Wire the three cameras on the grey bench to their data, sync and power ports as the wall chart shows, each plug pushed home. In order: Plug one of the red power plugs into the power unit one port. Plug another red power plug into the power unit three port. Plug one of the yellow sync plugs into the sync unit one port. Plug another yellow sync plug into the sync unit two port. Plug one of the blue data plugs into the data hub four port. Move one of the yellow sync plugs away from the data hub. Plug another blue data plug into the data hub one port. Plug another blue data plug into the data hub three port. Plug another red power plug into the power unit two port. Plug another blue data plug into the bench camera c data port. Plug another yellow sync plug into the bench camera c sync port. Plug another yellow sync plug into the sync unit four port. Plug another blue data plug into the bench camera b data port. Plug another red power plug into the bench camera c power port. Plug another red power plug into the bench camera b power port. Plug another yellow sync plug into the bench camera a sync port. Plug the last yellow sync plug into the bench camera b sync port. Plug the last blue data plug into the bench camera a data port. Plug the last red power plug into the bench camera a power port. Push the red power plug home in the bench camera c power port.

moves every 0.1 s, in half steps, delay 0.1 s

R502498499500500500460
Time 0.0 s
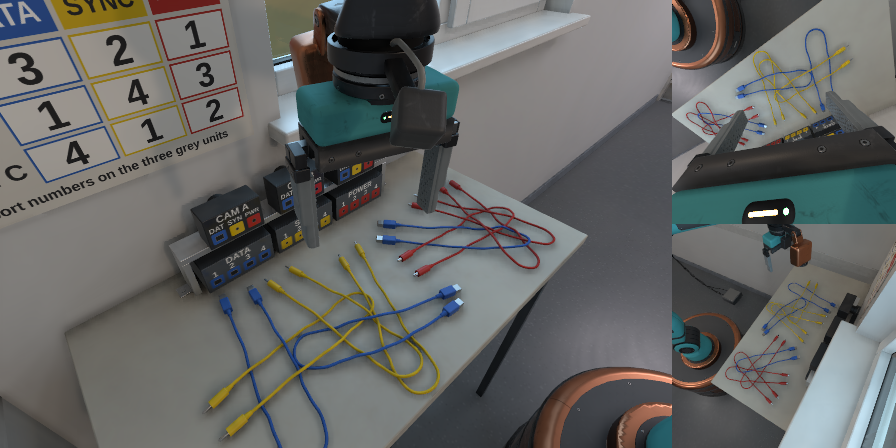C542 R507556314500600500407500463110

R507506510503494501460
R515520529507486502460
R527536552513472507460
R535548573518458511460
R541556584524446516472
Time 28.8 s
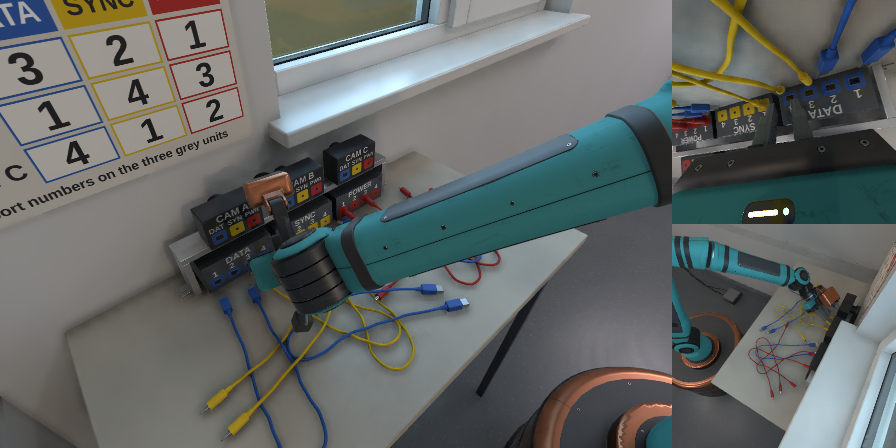C542 R469618361462562569413500452020

R499526504
R503520501
hold
hold
hold
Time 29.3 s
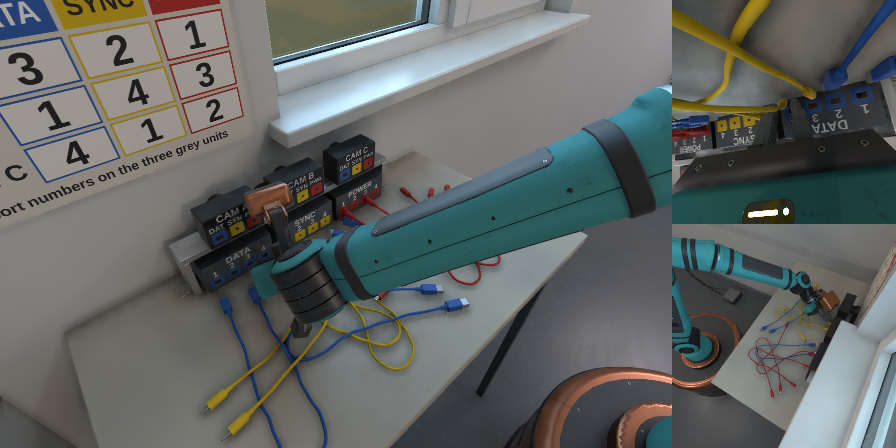C542 R469622361462562569412501452020

hold
R502498499501500502480
hold
hold
R502496499500500500500
R502498499
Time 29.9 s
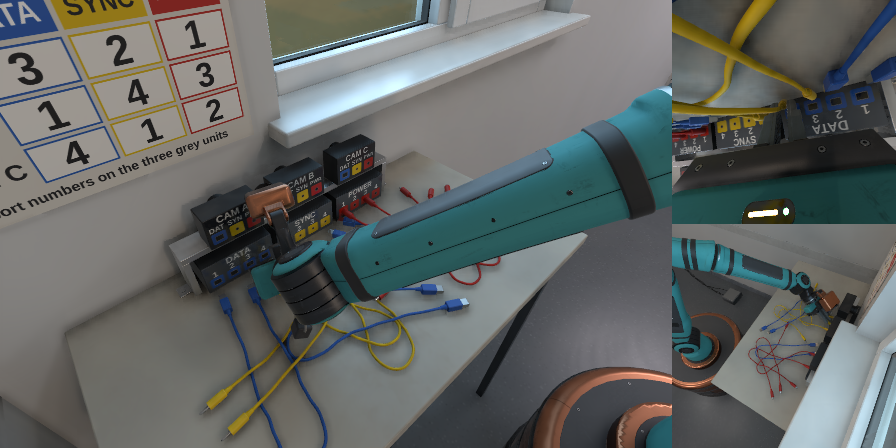C542 R469622361462561569412500452010

R503502495
R506506492
R506508492
R506508492
R505506494
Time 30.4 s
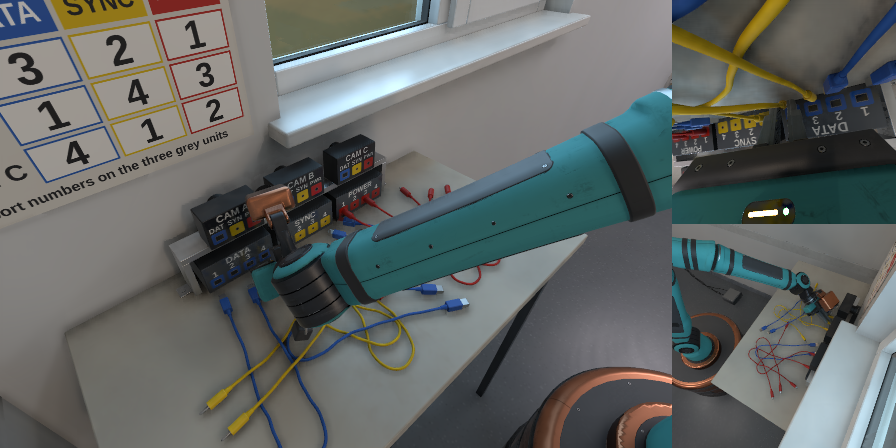C542 R469623361462561569412500452011

hold
hold
hold
R507480502
R514458506498498501500
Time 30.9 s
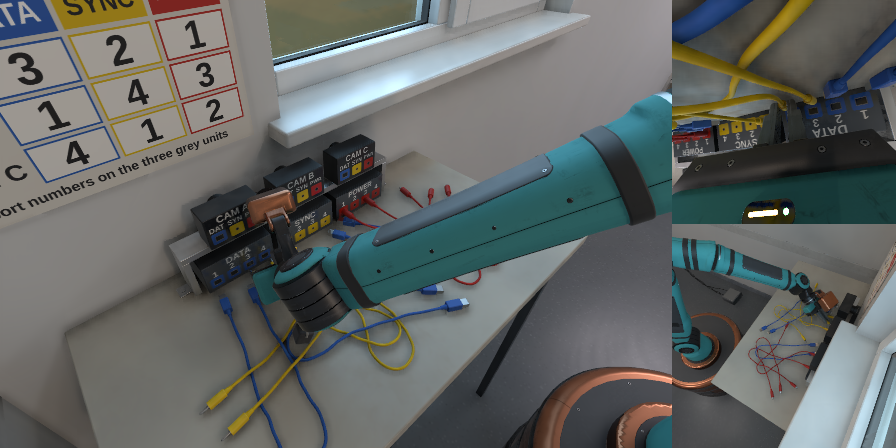C542 R469624360462561569412500452011

R530436516498488501500
R548424525501476502500
R565430534501470502500
R576444541501468502500
R576462541501476502500
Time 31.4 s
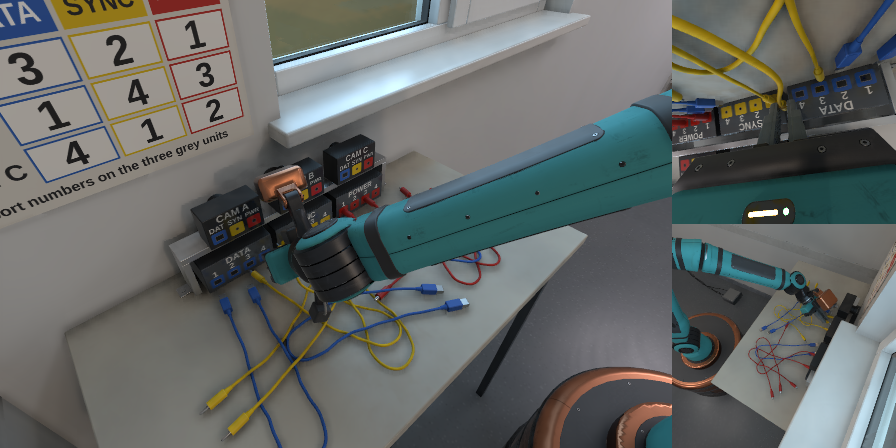C542 R476613364455562564418500442011

R568476537
R548486525500494500500
hold
hold
hold
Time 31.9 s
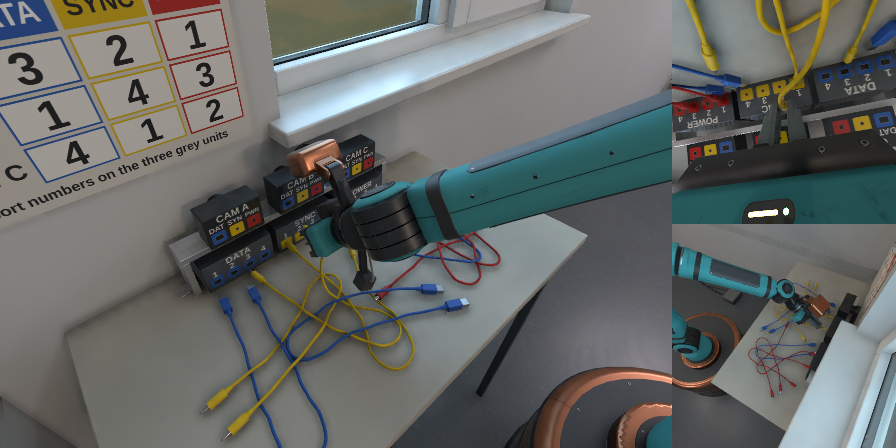C542 R486610370449561560423499436011

hold
hold
hold
hold
R502516499
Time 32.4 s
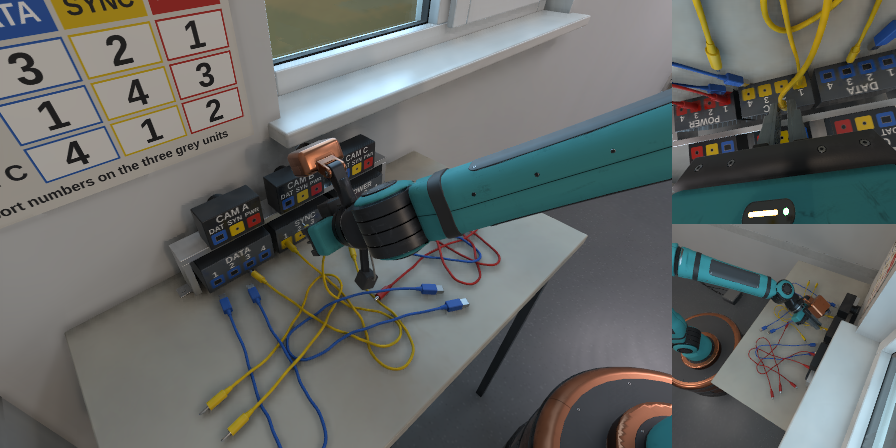C542 R486610370449561560423500436011

R501536502
R496554508
R493558513501500502500
R492548515
R492530515
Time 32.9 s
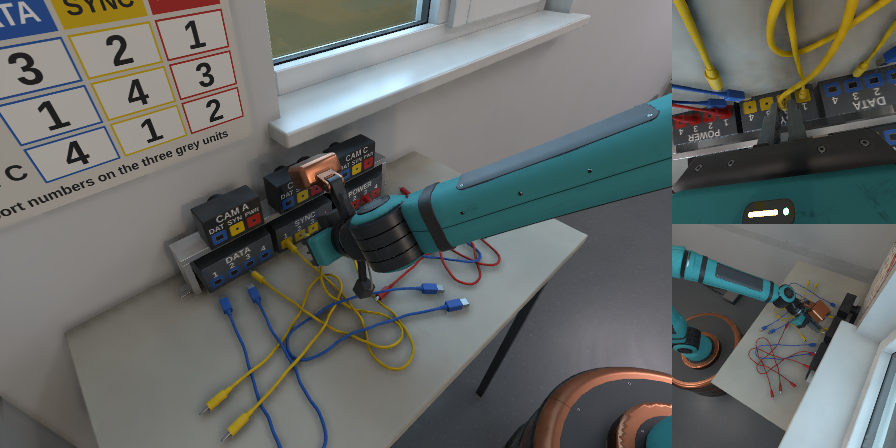C542 R485618372449561561423499436011

R495514510
hold
hold
hold
hold
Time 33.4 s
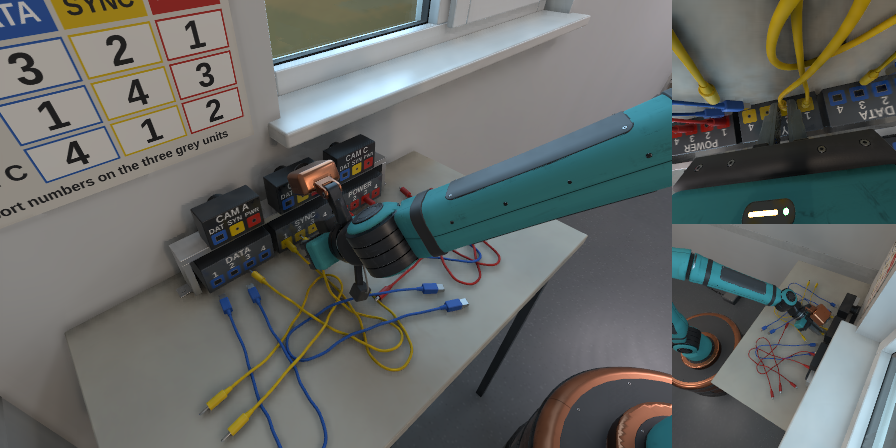C542 R484621373449561561423499436011

hold
hold
R501498502
R499498504502500499500
R495496510
R490494516
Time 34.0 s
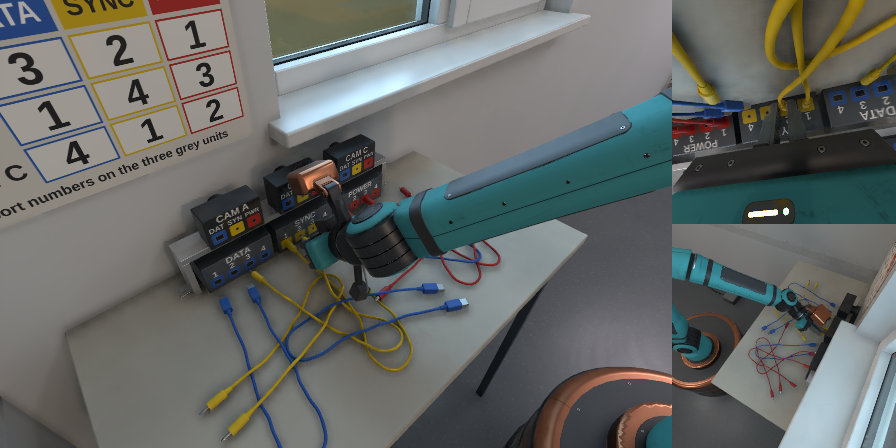C542 R484621374449561561423500436011

R484492522
R479490527
R484490522501500502500
R488492516
R495496506
